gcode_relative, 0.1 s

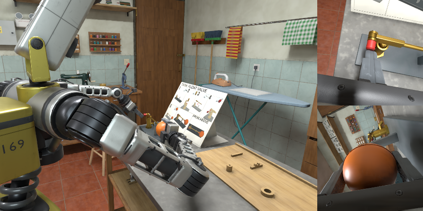R 588 -23 90, 53 85 0, -12 7 -99, 79. L 680 201 90, 60 -36 -72, -52 -86 0, 0. Base. Camera -220 -601 472, 77 58 -26, 60 -80 1

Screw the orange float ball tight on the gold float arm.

T1 G91 G1 X0.0 Y0.0 Z0.0 A0.6 B1.0 C0.0 S94.4
T2 G91 G1 X0.0 Y0.0 Z0.0 A0.0 B0.0 C0.0 S0.5
